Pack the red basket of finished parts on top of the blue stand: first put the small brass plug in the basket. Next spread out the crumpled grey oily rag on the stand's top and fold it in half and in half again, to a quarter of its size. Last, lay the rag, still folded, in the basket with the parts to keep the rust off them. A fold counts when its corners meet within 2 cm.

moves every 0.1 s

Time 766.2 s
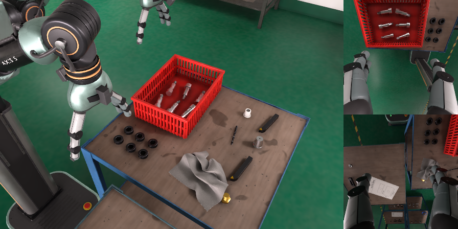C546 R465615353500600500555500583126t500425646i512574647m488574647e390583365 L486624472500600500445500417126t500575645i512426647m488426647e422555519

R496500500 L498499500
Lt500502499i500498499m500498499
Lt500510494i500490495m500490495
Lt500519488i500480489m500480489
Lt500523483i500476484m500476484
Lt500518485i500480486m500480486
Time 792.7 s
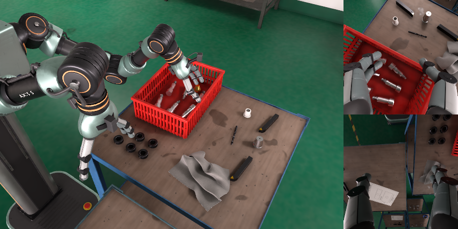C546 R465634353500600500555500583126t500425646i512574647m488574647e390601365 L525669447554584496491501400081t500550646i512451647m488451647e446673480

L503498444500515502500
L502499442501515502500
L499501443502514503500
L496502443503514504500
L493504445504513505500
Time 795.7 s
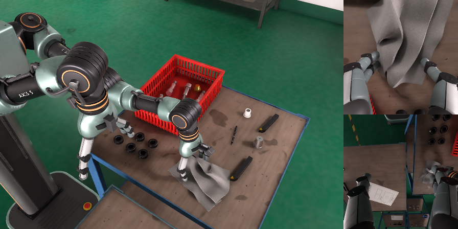C546 R464634353500600500555500583126t500425646i512574647m488574647e390601365 L521702387515598490436502423088t500553646i512448647m488448647e445653436

hold
hold
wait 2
L498501501
L498502501t500500501
hold
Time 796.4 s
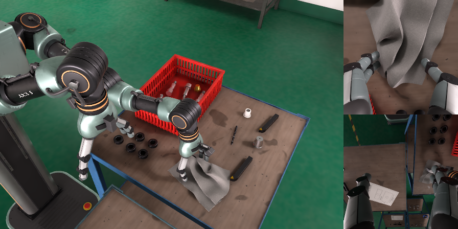C546 R464634353500600500555500583126t500425646i512574647m488574647e390601365 L521702387516598490436503423089t500554645i512448647m488448646e445653436

L498503501
hold
hold
Lt500499501
L498503501500500501500
hold
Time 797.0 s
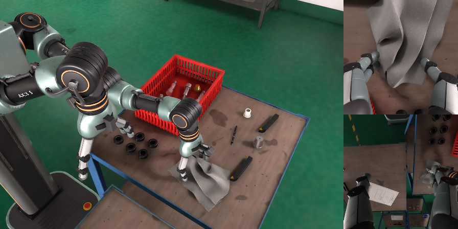C546 R464634353500600500555500583126t500425646i512574647m488574647e390601365 L521702387515598489436501423088t500554646i512448647m488448646e445653436

L498504501t500499500
hold
Lm500500501
hold
hold
L497505501500499501500t500509500i500491500m500491501
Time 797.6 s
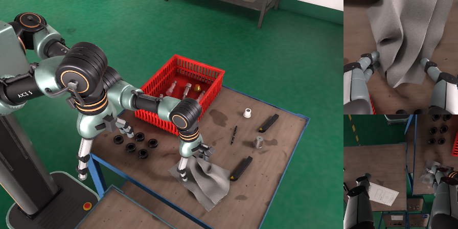C546 R464634353500600500555500583126t500425646i512574647m488574647e390601365 L521702387515598490436502423088t500553646i512448647m488447647e445652436

L493506501501497502500t500520499i500483500m500481500
L490506501501495503500t500527496i500476498m500474498
L489507502501495503500t500530488i500474492m500465488
L489507502502495503500t500528482i500473486m500461476
L489505501502495504500t500527477i500473483m500462467
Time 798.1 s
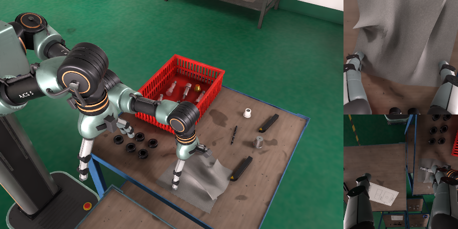C546 R465634353500600500555500583126t500425646i512574647m488574647e390601365 L517704387511599494442501418126t500592634i512413639m488402633e444654435

L489503500502494504500t500521480m500479481
L489502500501494504500t500508493m500499499
L488505501501495503500t500503498m500507507
L489506501501495502500t500501500m500508508
L489509501501495502500m500504503
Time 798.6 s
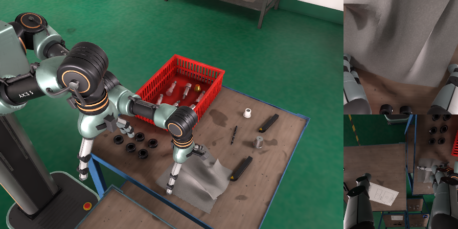C546 R465634353500600500555500583126t500425646i512574647m488574647e390601365 L513707387507600497450500413126t500602626i512399629m488396628e443655434

L489510501502494503500m500501500
L490510501502496504500m500502500
L493507501m500502500
L495506501m500503500
Lm500503499
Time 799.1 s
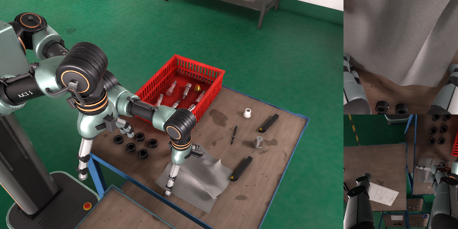C546 R464634353500600500555500583126t500425646i512574647m488574647e390601365 L511708387505600500454502411126t500602625i512398628m488396628e443653433

L496505501m500503498
Lm500501496
Lm500499494
Lm500497493
Lm500496491
L499495500499500499500m500494489
L499489500497500498500m500495489
L501483498495501496500m500501500
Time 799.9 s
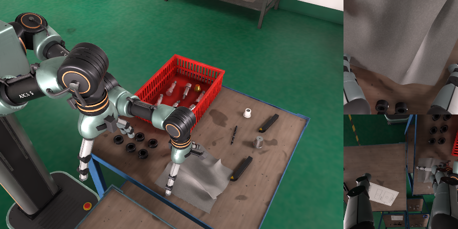C546 R465634353499600500555500583126t500425646i512574647m488574647e390601365 L511705387506600498454501411126t500602626i512399629m488392624e442655433

L504478497495504495500m500505504
L508475494494508493500m500505504
L510476493493512493500
L511480493493514493500
L513480493493515492500
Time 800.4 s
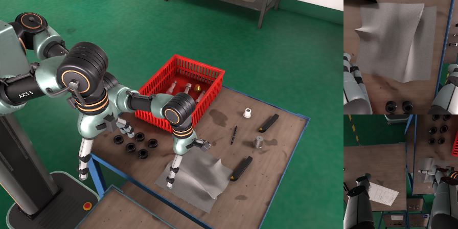C546 R464634353500600500555500583126t500425646i512574647m488574647e390601365 L516695383515598486441497419126t500602626i512399629m488401632e442657435

L513481493493514492500
L513480492493514492500
L512481492493514493500
L511483493494513493500
L508487495495510495500
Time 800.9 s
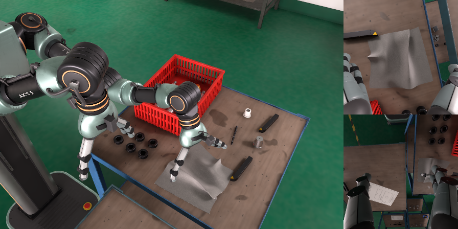C546 R465634353500600500555500583126t500425646i512574647m488574647e390601365 L524685379523592469421499438126t500602626i512399629m488401633e445654437

hold
L499497500
hold
hold
L499502499500500499500t500492508i500510506m500506502
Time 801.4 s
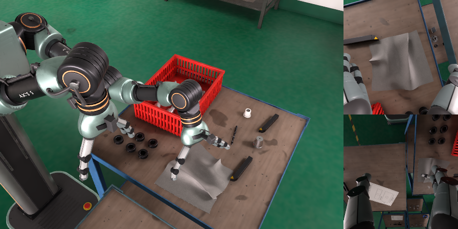C546 R465634353500600500555500583126t500425646i512574647m488574647e390601365 L525684378523592467420498440126t500602626i512399629m488401633e446653438

L501505499500501498500t500488510i500513508m500510504
L502507498499501498500t500488510i500513508m500509504
L503507498499501497500t500485511i500512508m500506503
L504509497499501497500t500487508i500512508m500511507
L504510496498501497500t500487508i500511507m500513508
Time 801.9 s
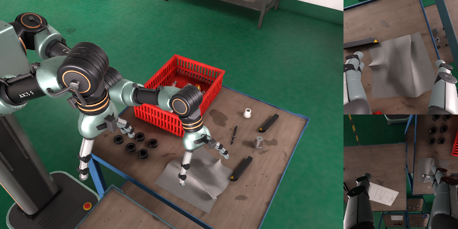C546 R465634353500600500555500583126t500425646i512574647m488574647e390601365 L527689377526590465419501442126t500582641i512418642m488416641e445654438

L504511496498501496500t500490505i500511506m500513508
L505512496498502496500t500499500i500501500m500501500
L504512497498502496500t500490503i500508503m500507502
L503511498t500501500i500503501m500504501
L501511499499500498500t500500501i500503502m500502502
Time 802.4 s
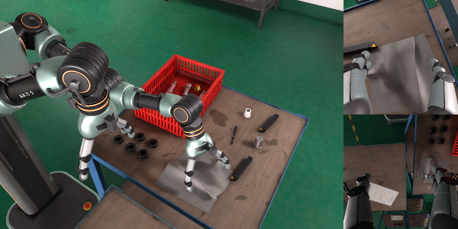C546 R465634353500600500555500583126t500425646i512574647m488574647e390601365 L531696375530588462417503444126t500574645i512427646m488427646e445656438

L500509499t500502500i500503502m500504502
L498509500t500499501i500501501m500501501
L498507500t500498500
L498506500
L498504500
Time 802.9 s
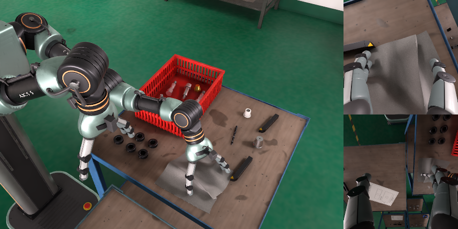C546 R465634353500600500555500583126t500425646i512574647m488574647e390601365 L531700374530587462417504444126t500573645i512428647m488427647e445657438

L498502501
L497502501
L497502501
L498501500
L498501500
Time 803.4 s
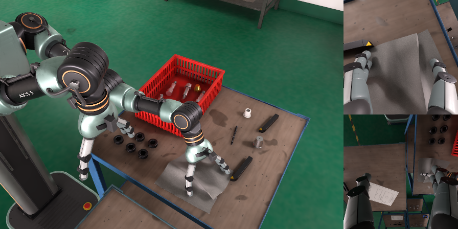C546 R465634353500600500555500583126t500425646i512574647m488574647e390601365 L531702374530587462417504444126t500574645i512428647m488427647e445657438

L498502501
L497502501
Lm500501500
Lt500500501
hold
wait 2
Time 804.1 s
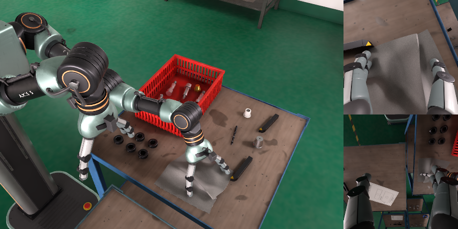C546 R465634353500600500555500583126t500425646i512574647m488574647e390601365 L531702374530587461417504444126t500574646i512428647m488427646e445657438

hold
L498502500m500502501
L498503500
Lt500499500
hold
Lm500503501
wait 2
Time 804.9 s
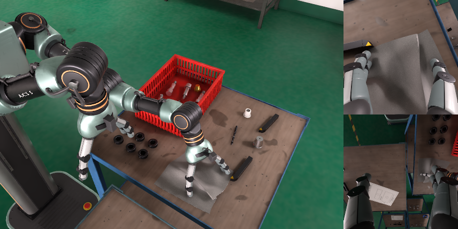C546 R464634353500600500555500583126t500425646i512574647m488574647e390601365 L531702374531587461418504444126t500574645i512428647m488427646e445656438

L499506501501499501500t500508495i500491495m500493496
L500510501501496502500t500518488i500482489m500482489
L500512503501494502500t500529477i500474484m500470480
L499509505501493502500t500527475i500478486m500471478
L498505505501495501500t500520479m500478482
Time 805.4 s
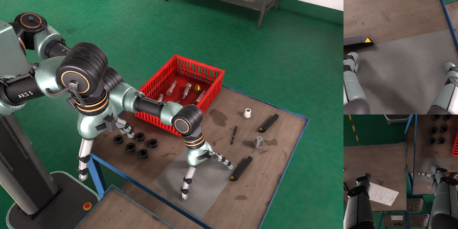C546 R464634353500600500555500583126t500425646i512574647m488574647e390601365 L532705375531588464421503439126t500596630i512408636m488405633e445655437

L498502503t500506495m500485486
L498501500500499500500t500502500m500495495
L498501500m500505505
Lm500505505
L498501500
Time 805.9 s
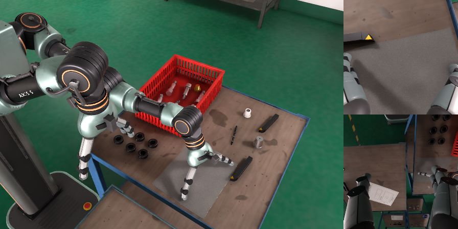C546 R464634353500600500555500583126t500425646i512574647m488574647e390601365 L532706376532589466423503436126t500602625i512400630m488395627e445654437

Lt500499501m500502500
L498502500t500498502m500502500
Lm500502500
L497502500m500502499
Lt500497502m500502498
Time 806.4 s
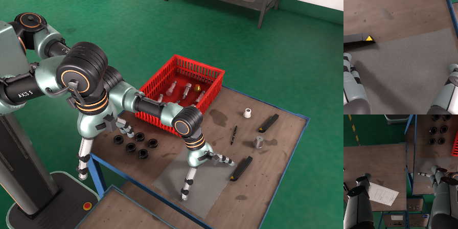C546 R464634353500600500555500583126t500425646i512574647m488574647e390601365 L533706375532588466423503436126t500602626i512400630m488397629e446653437

Lm500500495
Lt500497502m500498493
L496503500500499500500t500497503m500496491
L495503498500498500500m500494490
L494503496500497500500t500497503m500493488
L492503496501496500500m500493488
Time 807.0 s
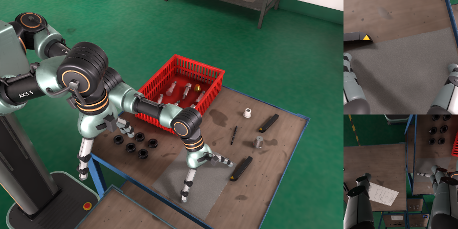C546 R464634353500600500555500583126t500425646i512574647m488574647e390601365 L532706374532588466425502434126t500601626i512400630m488392624e445654436

L490503499501496499500m500499497
L487504504t500497503m500504503
L484505509t500497503m500505505
L482508511m500503503
L481511511m500503501
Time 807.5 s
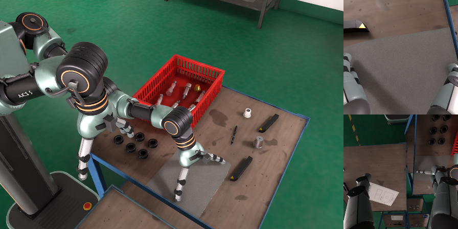C546 R464634353500600500555500583126t500425646i512574647m488574647e390601365 L526706376534588467427503432126t500601627i512400630m488395627e440666438

L482512511m500503501
L485513509m500504501
L491513506t500496503m500505501
Lt500496503m500504500
Lm500502498
Lm500500496
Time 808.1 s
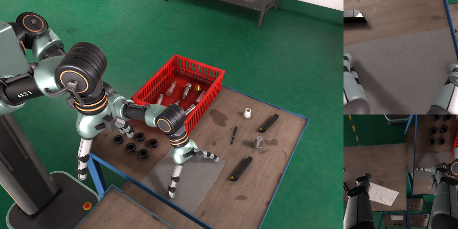C546 R464634353500600500555500583126t500425646i512574647m488574647e390601365 L522706379535588467427503432126t500601626i512400630m488395627e436673440

L495512504m500498494
L491511506t500495504m500497493
L488510509502499500500m500497492
L487509509m500497492
L489508508m500497491
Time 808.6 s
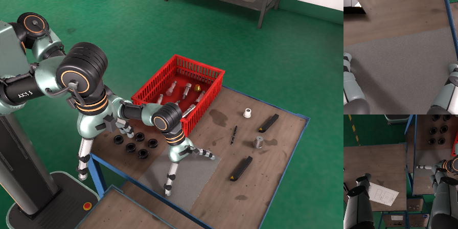C546 R464634353500600500555500583126t500425646i512574647m488574647e390601365 L518707381534588467428501431126t500601626i512400630m488391622e434676442

L493508505502501499500t500494504m500497491
L497501503m500497491
L498491502t500494505m500497492
L497478504504499500500m500500497
L494467505504496502500m500505505
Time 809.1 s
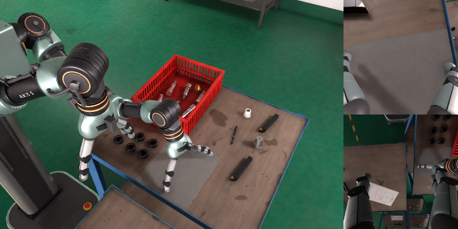C546 R465634353499600500555500583126t500425646i512574647m488574647e390601365 L517702383532590469429502430126t500596630i512400630m488390621e434677442

L489462506506493506500t500503498m500507507
L485465509508490509500t500504497m500505505
L484467509508489511500t500504497
L486474509507490510500
L491481507505493508500
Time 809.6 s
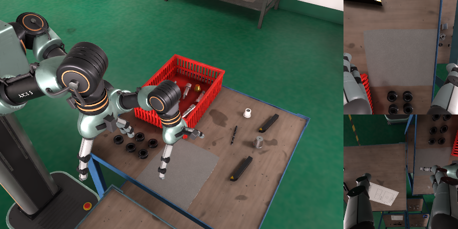C546 R465634353500600500555500583126t500425646i512574647m488574647e390601365 L510686387522596485441500419126t500600628i512400630m488399631e438667437

L495491503t500501499m500497497
hold
hold
hold
L498500500501500500500t500492507i500510505m500508503
L498502500501500501500t500488510i500513508m500511506
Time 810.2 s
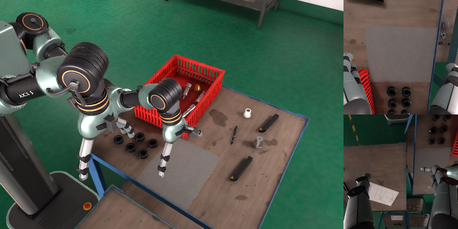C546 R465634353500600500555500583126t500425646i512574647m488574647e390601365 L509686388519597487442500418126t500597630i512405633m488404634e439665436

L498502501501500501500t500488510i500513508
L499502501501499502500t500488509i500512509m500507504
L498503501501499502500t500488508i500511508m500511507
L498503500502500502500t500488508i500511507m500514509
L498504500502500502500t500488505i500514505m500514507
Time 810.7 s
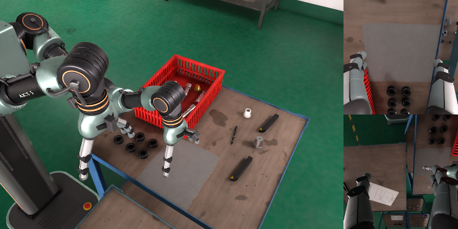C546 R465634353500600500555500583126t500425646i512574647m488574647e390601365 L509688388516598489443500418126t500579644i512422644m488420644e439663435

L498504500502499502500t500490503i500514503m500514504
L498504501501499502500t500492501m500513502
L498504501502500502500t500497500i500513500m500512501
L498504501502500503500t500498500i500512500m500512500
L497504500502499503500t500495500i500511500m500512500
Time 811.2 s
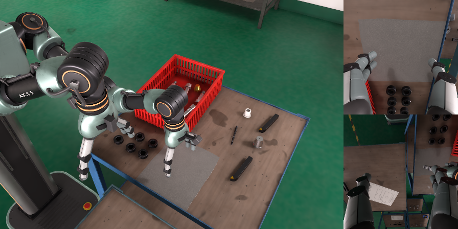C546 R465634353500600500555500583126t500425646i512574647m488574647e390601365 L509691388511599492443500418111t500569646i512442647m488440647e440661435

L498505501502499502500t500490500i500512500m500512500
L498505501502499502500t500489500i500512500m500512500
L498504500502500503500t500490500i500512500m500512500
L498504500502500503500t500491500i500510500m500512500
L497505501502500502500t500491500i500505500m500505500
